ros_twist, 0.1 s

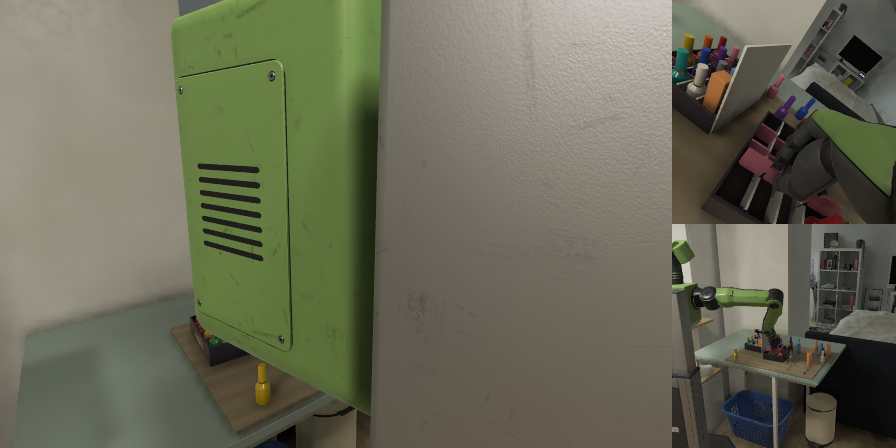R 401 -427 904, 7 0 -100, 97 -21 7, 0, tips 15 39 124, 24 53 125, 7 53 126, -10 42 58. Base. Camera -127 218 1310, 59 -78 -22, -80 -60 0

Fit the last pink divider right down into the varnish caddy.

twist: {linear: {x: -0.001, y: 0.004, z: 0.012}, angular: {x: 0.00, y: 0.00, z: 0.00}}
gripper: {position: 0.000}
thumb: {thumb_x: 0.000, thumb_y: 0.000, thumb_z: 0.000}
index: {index_x: 0.000, index_y: 0.000, index_z: 0.000}
middle: {middle_x: 0.000, middle_y: 0.000, middle_z: 0.000}
ring: {ring_x: 0.000, ring_y: 0.000, ring_z: 0.000}
cmd_vel: {linear: {x: 0.000, y: 0.000}, angular: {z: 0.00}}
